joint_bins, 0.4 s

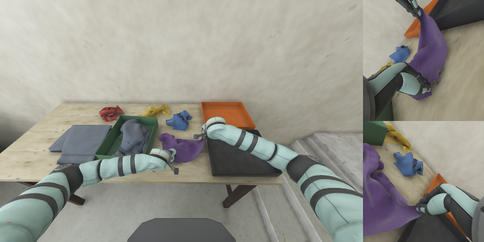R joints 51 39 -53 101 55 -93 91, 528 -124 904, 0 0 -100, 100 0 0, 0, tips 14 36 105, 18 42 106, 3 41 106. L joints 46 35 -70 105 40 -77 87, 436 47 815, 0 0 -100, -94 33 0, 0, tips 13 -34 105, 18 -41 105, 3 -44 105. Torso joints 294. Base. Head 0 40. Camera 115 0 1430, 72 0 -70, 0 -100 0

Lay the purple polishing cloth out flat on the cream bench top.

130 129 130 132 133 123 130 0 128 128 128 128 128 128 128 128 128 131 130 136 140 141 105 139 0 128 128 128 128 128 128 128 128 128 128 128 128 128 128 128
